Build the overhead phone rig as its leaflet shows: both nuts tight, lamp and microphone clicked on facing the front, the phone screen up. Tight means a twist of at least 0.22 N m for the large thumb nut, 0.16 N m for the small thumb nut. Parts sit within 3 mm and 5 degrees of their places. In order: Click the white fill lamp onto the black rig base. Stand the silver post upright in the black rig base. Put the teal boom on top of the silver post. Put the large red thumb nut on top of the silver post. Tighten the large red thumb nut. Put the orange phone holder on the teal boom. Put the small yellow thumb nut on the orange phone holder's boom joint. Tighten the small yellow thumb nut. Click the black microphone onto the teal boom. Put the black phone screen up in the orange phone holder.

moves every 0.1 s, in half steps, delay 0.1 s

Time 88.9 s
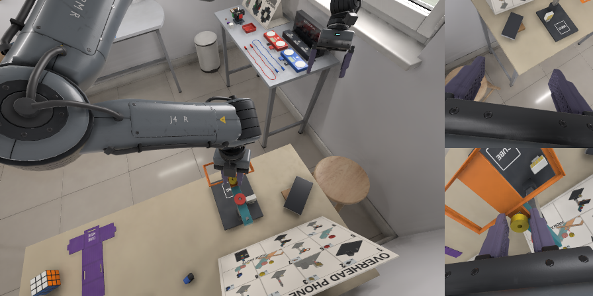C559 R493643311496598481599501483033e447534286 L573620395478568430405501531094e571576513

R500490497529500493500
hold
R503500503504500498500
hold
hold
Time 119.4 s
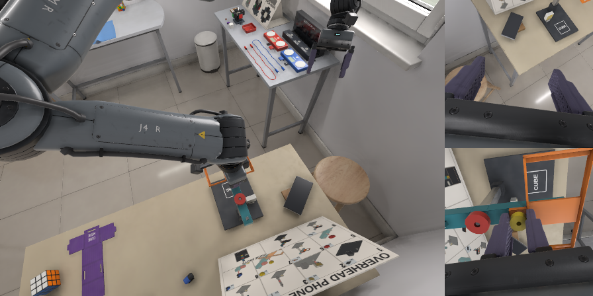C559 R494644310499600500461500592023e437532289 L573620395478568430405501531094e571576513

R500498500500594500500
R499498502500594500500
R499500502502582501500
R499500502502568501500
R499500502502560501500
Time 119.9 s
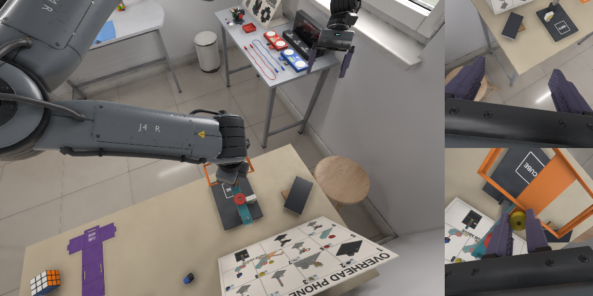C559 R494644310499600500539500592022e437531289 L573620395478568430405501531094e571575513

R499500502500556500500
R499500502500536500500
hold
hold
R499500502500528500500
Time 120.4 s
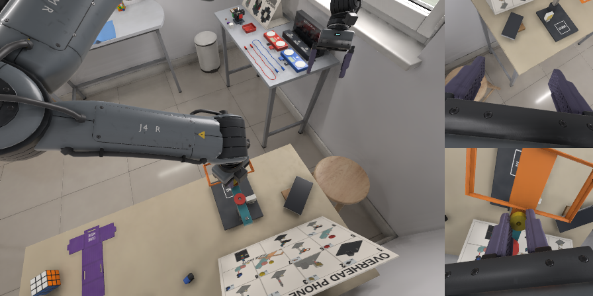C559 R494644310499600501570500571022e437532289 L573620395478568430405501531094e571575513

R499498502500552500500
R499498502502560501500
R499498502502558501500
R500498500500536500500
hold
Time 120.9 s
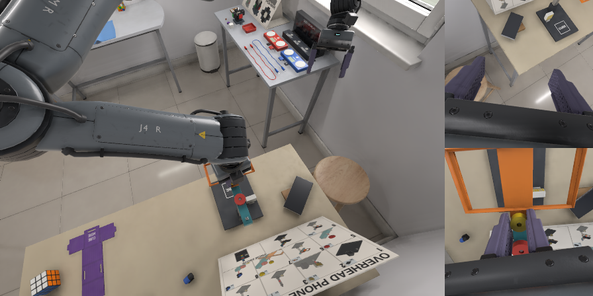C559 R493643311499600502592500538024e436532289 L573620395478568430405501531094e571575513

R498500499500504500500
hold
R498500499500502500515
R498500499500502500513
hold
hold
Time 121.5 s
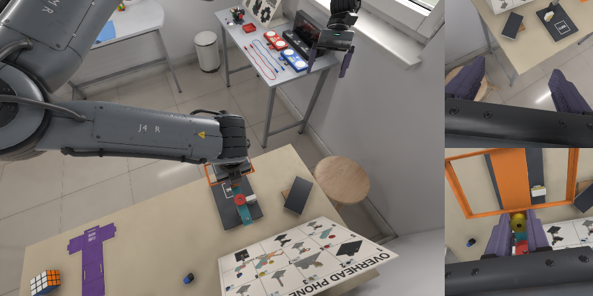C559 R493643311500600502594500533026e436532289 L573620395478568430405501531094e571575513

hold
hold
R500494500
R498470496500498500500
R493448486500492500503
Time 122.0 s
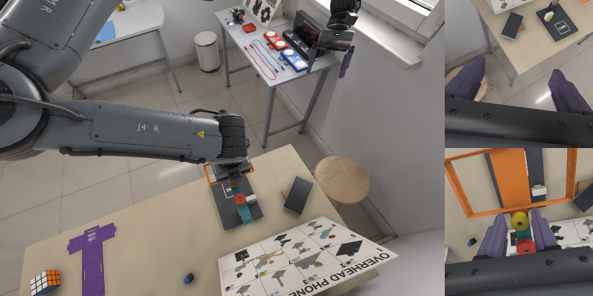C559 R493642311499600502594500533037e436532289 L573620395478568430405501531094e571575513

R478454461499466502500
R464474437497436503500
R463500438498418506500
R471516450498408506500
R476524460499404507500
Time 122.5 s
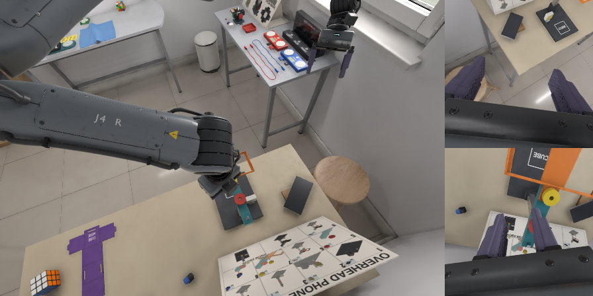C559 R486635298496600499566503575037e428524291 L573620395478568430405501531094e571575513

R475526461499404507500
R475530464501404508500
R477534465501404508500
R481536466502404510500
R478536467502404510500
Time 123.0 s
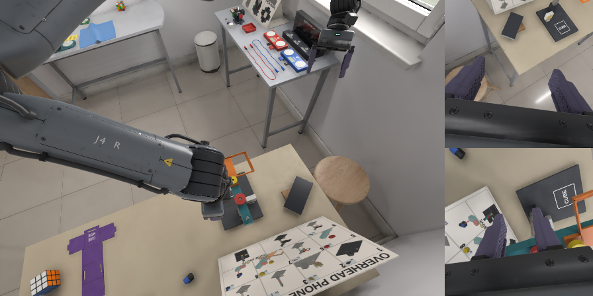C559 R480644287492600494480504598040e428525291 L573620395478568430405501531094e571575513

R478534467502404510500e514508496
R478534467504404511500
R482532465505404512500
R476534467507404514500
R478534467507406514500
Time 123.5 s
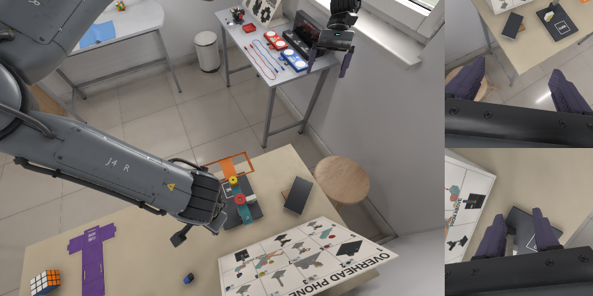C559 R475653278488599490410494543040e432528290 L573620395478568430405501531094e571575513

R478534467507406514500
R480534468507406514500
R480534468508404515500
R479534469510404516500
R477534468510406516500e525514495
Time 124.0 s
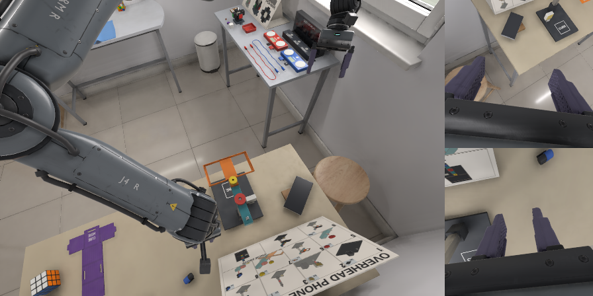C559 R469663270486598486413481455040e436533289 L573620395478568430405501531094e571575513

R477534465510406519500
R481532463512406520500
R478534467515406520500
R477534468515408520500
R477534468515408520500
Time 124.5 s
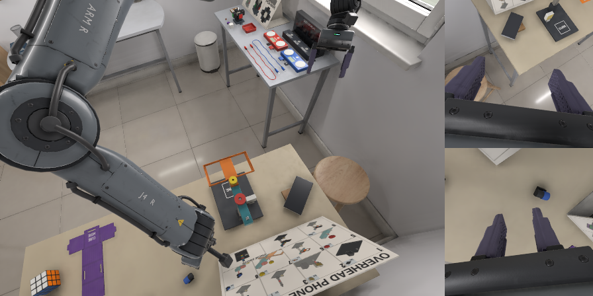C559 R462673260482597483485481403040e443539288 L573620395478568430405501531094e571576513

R477534465515408520500
R472540456516412521500
R468546450515420520500
R475548456510446513500
R480544468505474507500
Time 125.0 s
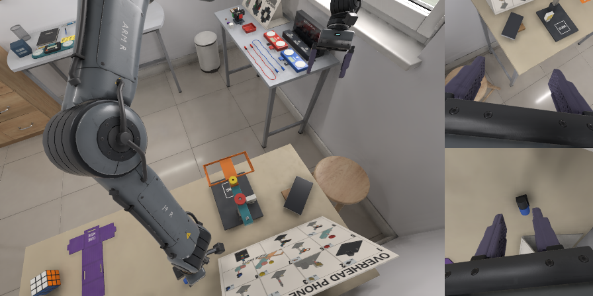C559 R454684249478596481562499421040e454548290 L573620395478568430405501531094e571576513

R490526484502490501500
hold
hold
R500500500
R500504500
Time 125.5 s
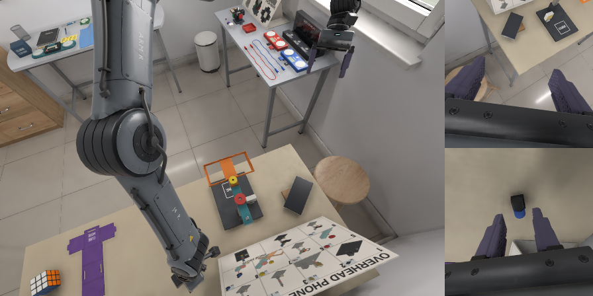C559 R452689246478596481567501426040e458555293 L573620395478568430405501531094e571576513

R498510499
R498518496
R495534496
R493544496
R494538498
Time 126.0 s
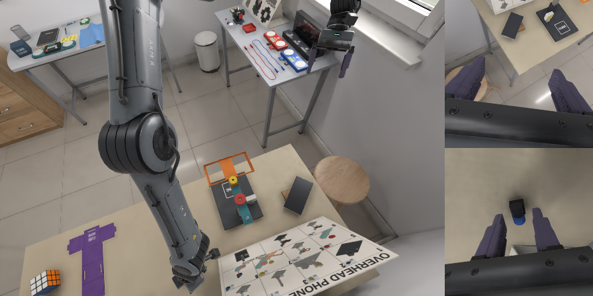C559 R451695245478596481567501426040e461562297 L573620395478568430405501531094e571576513

R498524496
R500512497
hold
hold
R500498497500500500460
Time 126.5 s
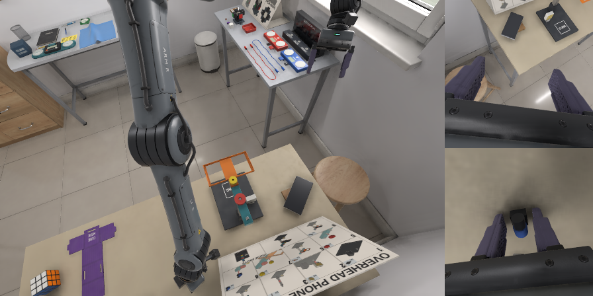C559 R451699245478596481567501426040e464572305 L573620395478568430405501531094e571576513

hold
R500500500
hold
hold
hold
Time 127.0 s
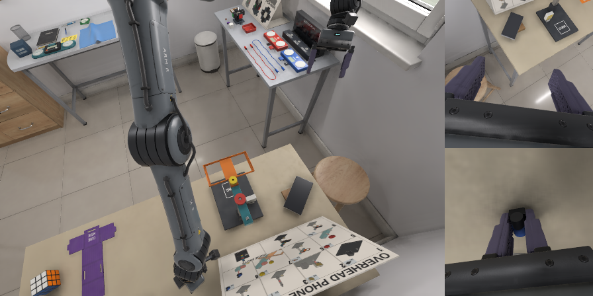C559 R451699244478596481567501426021e464572305 L573620395478568430405501531094e571576513

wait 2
R502476501
R506446505499504502500
R525420513500522500500
R547412534501540498500
R558418546502560501500
